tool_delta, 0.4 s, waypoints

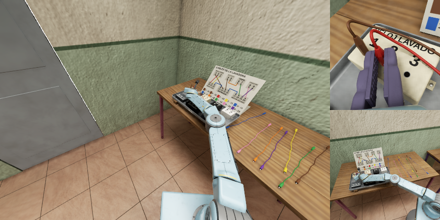R 270 522 915, 30 27 91, 95 0 -32, 9. Base. Camera 620, 0 65 76, 100 0 0

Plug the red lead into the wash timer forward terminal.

R503500498500500500491 B500500500
